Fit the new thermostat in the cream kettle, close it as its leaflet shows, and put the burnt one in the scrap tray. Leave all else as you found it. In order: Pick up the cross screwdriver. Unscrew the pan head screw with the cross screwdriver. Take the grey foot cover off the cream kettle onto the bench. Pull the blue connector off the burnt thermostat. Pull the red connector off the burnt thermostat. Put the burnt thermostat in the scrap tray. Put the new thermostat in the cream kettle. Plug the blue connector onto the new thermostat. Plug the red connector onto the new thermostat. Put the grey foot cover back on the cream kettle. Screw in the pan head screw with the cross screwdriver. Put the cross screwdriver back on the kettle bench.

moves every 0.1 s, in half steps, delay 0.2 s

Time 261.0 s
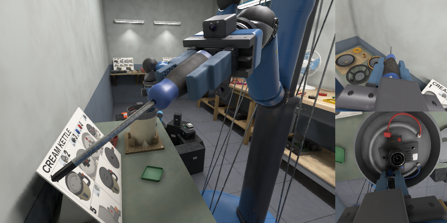C520 R481580465499600500470499596020e556533492 L505509297436530429426500567033e586535389

R500500500
hold
hold
hold
hold
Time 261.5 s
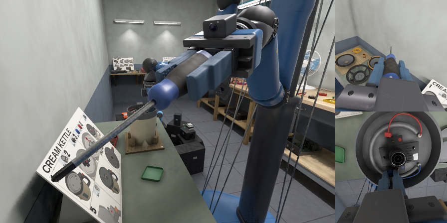C520 R481580465499600500470499596012e556533492 L505509297436530429426500567033e586535389

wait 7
R500498500
R500494500
R500492500
R500490500
R500488500
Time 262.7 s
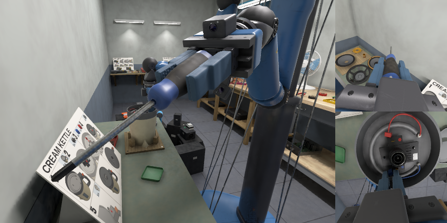C520 R481579465499600500470499596012e556533492 L505509297436530429426500567033e586535389

R500488500
R502488500
R502488500
R502490500
